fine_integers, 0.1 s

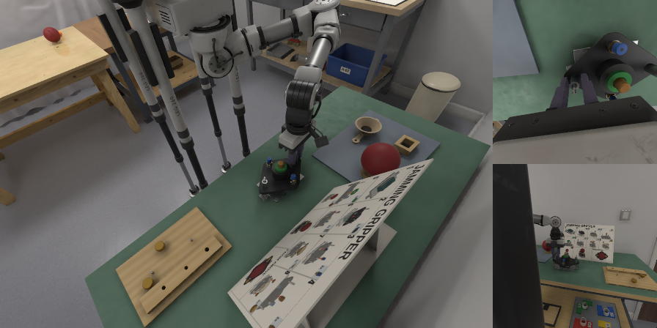R 607 -15 66, 0 1 -100, 8 -100 -1, 24. Base. Camera 887 -409 618, -51 38 -77, 67 73 -9
60738,-1538,6574,-31319,-1268,-73,2391,0,0,0

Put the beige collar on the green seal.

60738,-1538,7474,-31317,-1272,-72,2391,-15,-15,0
